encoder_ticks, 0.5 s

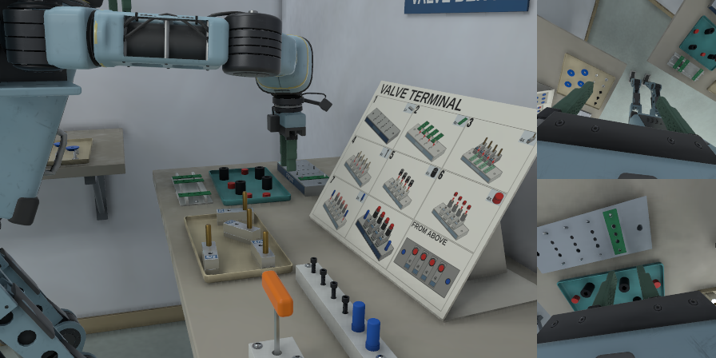R joints 110 31 -101 83 -91 78 -112, 561 -178 65, 1 0 -100, -26 -96 0, 36. L joints 10 127 45 121 -44 92 -129, 330 279 391, 0 0 -100, 0 -100 0, 110. Torso joints 441. Base. Camera -84 -1206 381, 48 83 -28, 87 -50 -1
3303,2399,900,2993,1013,2931,772,36,2165,3498,2559,3422,1543,3096,578,110,441,0,0,2048

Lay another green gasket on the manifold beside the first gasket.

3312,2492,887,3357,947,2942,1047,39,2166,3498,2560,3421,1543,3097,579,110,441,0,0,2048
